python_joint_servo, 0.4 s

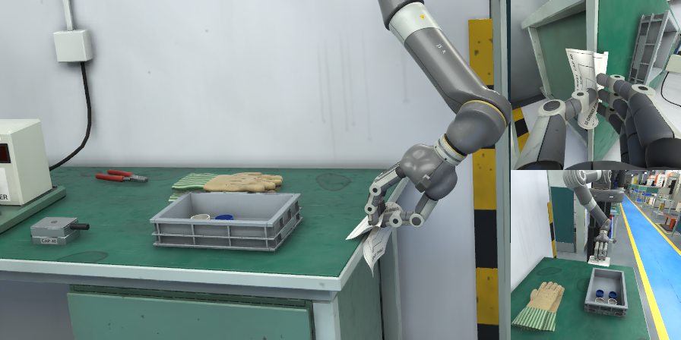R joints 19 91 19 135 35 -106 7, 423 59 849, 71 -2 -70, 70 -2 71, 0, tips 0 -11 174, 30 8 176, 0 13 177, -30 9 177. Torso joints 987. Camera 54 1615 1418, 36 -89 -27, -93 -35 -10
arm.servo_j([0.340, 1.583, 0.340, 2.348, 0.615, -1.856, 0.129])
arm.gripper.move(0.000)
arm.move_thumb(0.000, -0.011, 0.174)
arm.move_index(0.030, 0.008, 0.176)
arm.move_middle(0.000, 0.013, 0.177)
arm.move_ring(-0.030, 0.009, 0.177)
torso.move(0.987)

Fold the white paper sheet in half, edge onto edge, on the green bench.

arm.servo_j([0.339, 1.579, 0.338, 2.352, 0.611, -1.855, 0.128])
arm.move_thumb(0.000, -0.005, 0.171)
arm.move_index(0.030, 0.007, 0.176)
arm.move_middle(0.000, 0.008, 0.176)
arm.move_ring(-0.030, 0.007, 0.176)
